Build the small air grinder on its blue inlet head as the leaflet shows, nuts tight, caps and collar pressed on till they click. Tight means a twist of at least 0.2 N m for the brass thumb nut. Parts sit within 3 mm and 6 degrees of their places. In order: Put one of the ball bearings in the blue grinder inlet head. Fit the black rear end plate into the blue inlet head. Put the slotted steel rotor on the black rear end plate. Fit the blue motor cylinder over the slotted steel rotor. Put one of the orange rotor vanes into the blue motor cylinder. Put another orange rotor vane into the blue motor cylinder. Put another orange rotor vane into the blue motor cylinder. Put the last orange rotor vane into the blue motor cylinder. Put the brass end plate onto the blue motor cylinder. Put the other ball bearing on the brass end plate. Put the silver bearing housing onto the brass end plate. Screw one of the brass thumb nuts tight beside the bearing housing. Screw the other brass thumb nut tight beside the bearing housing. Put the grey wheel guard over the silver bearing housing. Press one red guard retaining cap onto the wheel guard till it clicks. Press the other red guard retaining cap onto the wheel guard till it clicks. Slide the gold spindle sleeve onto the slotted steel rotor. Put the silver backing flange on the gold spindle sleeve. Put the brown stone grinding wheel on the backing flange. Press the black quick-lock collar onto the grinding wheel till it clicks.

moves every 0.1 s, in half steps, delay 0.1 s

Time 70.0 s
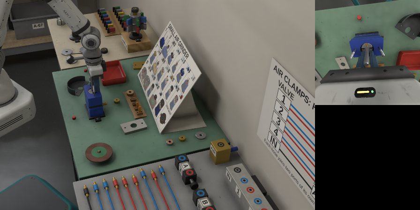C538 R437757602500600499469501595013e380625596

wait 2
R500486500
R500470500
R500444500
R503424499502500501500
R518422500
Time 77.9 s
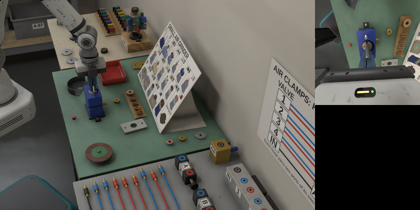C538 R434753596500600500594500533003e375623593

R500512500
R500512500
R500510500
R500506500500502500500
R498504499
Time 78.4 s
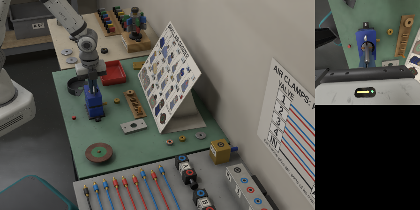C538 R434756596500600500595500532003e377624593

R500504500
hold
R500502500
R500500500500500500514
R500500500500500500510
hold
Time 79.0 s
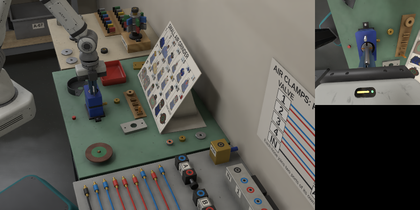C538 R434757596500600500595500532003e378624593

hold
hold
hold
R498488499
R498470499
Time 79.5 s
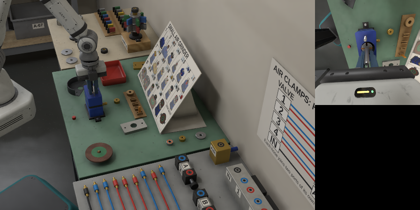C538 R434757596500600500595500532013e378624593

R500444500
R502422501
R507408499501492498500
R517410498500482500504
R539446498500460500500
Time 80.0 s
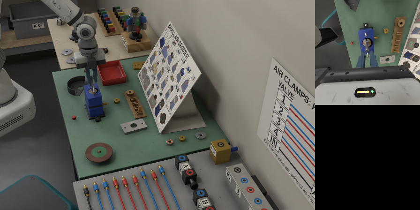C538 R435741596501600500594499534013e365620592

R563490497500440500500
R574524496499430502500
R574538496497428501500
R573544495498428499500
R573548495500430500500
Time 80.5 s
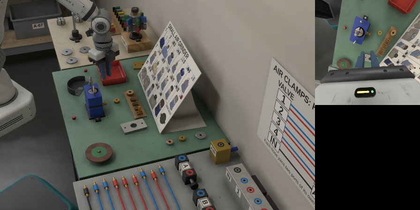C538 R450738596500600500564500577017e376623593

R573552495500430500500
R573552495501428498500
R572552497499428497500
R570554496498430499500
R560558498500440500500
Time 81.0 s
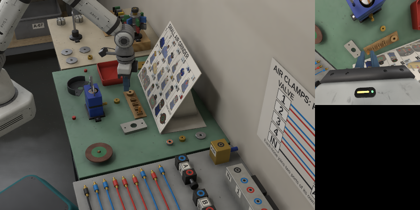C538 R470751594499600501503500600017e398635592

R547558498501454498500
R526548498499474497500
R509532500
R500516500
hold
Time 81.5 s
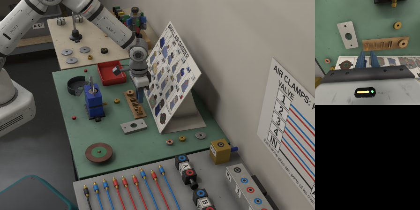C538 R480765594499600500468500595017e410645593

hold
hold
R502506501
R504516502500498500500
R506526501
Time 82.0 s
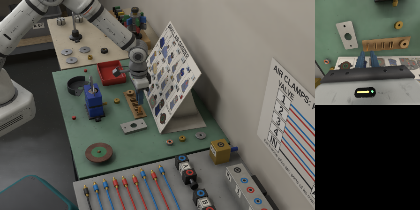C538 R481767594500600500468500595017e411646592

R504532500
R503530499
R502520501
R500510500
hold
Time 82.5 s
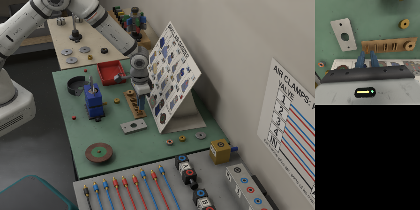C538 R481773594500600500468500595017e415650593

hold
R500498500500500500483
hold
hold
R500500500
hold
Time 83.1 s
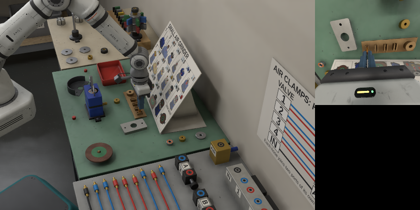C538 R481773594500600500468500595003e415650593

hold
R500488500
R500472500
R497446501500498500500
R492424502500492500500
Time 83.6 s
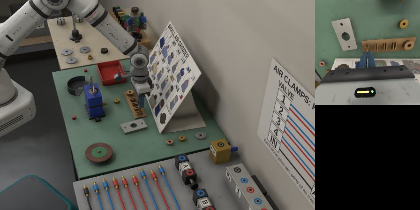C538 R482771594500600500468500595003e413649593

R478410504500480500500
R462408507500466500500
R447412510500454500500
R439416513499448502500
R433420515499442502500
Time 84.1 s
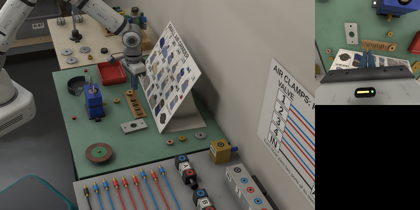C538 R474748596501600500446500584003e398635593

R431422515499438502500
R426426515499434502500
R425428517499432502500
R425430517501432503500
R424432516501432503500
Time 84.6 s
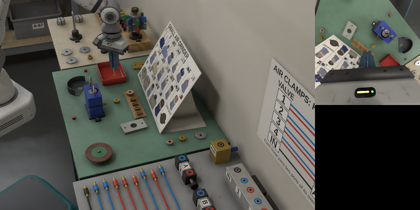C538 R457729599500600500411500546003e374623594

R422440515499432502500
R424456516500432500500
R435498515500440500500
R449542511499454502500
R474576507499474502500
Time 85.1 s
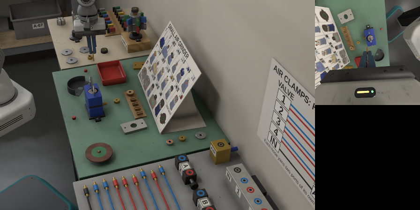C538 R435716604500600500402500479003e352617593

R492590502
R500584500
R502570501
R500560500
R500556500
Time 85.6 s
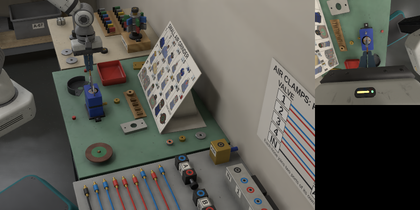C538 R431737605499600500405499468003e361619594

R500544500
R500532500
R500516500
hold
hold
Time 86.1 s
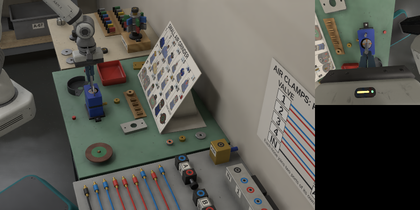C538 R431747605500600500405500468003e368621595

hold
R500502500
R501506498
R501506498
R500506500
R500506500501502498500
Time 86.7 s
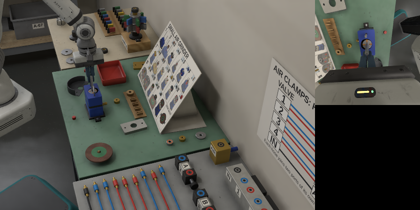C538 R432748605500600500405500468003e369621596

R500506500
R500506500
R500506500
R500508500
R500510500
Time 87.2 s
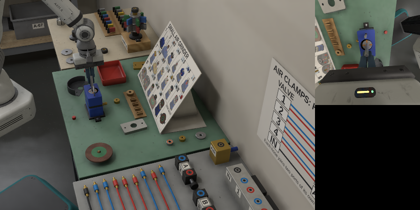C538 R432750605500600500405500469003e370621596

R500512500
R500512500
R500512500500498500500
R500510500
R500510500
